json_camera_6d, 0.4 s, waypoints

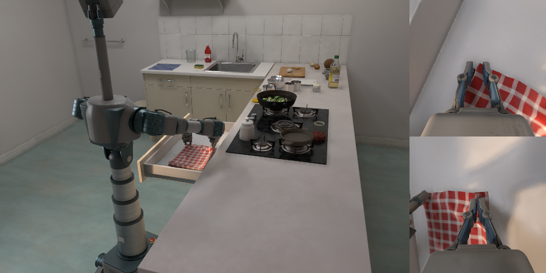R 59 52 2246, -5 52 85, 91 38 -19, 3. L -116 43 2341, 4 49 87, 100 -9 1, 20. Base. Camera 1792, -4 -91 -42
{"right": {"position": [0.059, 0.052, 2.246], "rotation": [0.420, -0.763, 0.492, 0.906, 0.380, -0.186], "gripper": 0.003}, "left": {"position": [-0.116, 0.043, 2.341], "rotation": [-0.084, -0.865, 0.494, 0.996, -0.092, 0.009], "gripper": 0.020}, "base": [0.000, 0.000, 0.000]}

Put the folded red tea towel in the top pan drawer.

{"right": {"position": [0.053, 0.053, 2.249], "rotation": [0.422, -0.764, 0.489, 0.905, 0.384, -0.181], "gripper": 0.005}, "left": {"position": [-0.122, 0.047, 2.345], "rotation": [-0.193, -0.854, 0.483, 0.980, -0.143, 0.139], "gripper": 0.014}, "base": [0.000, 0.000, 0.000]}
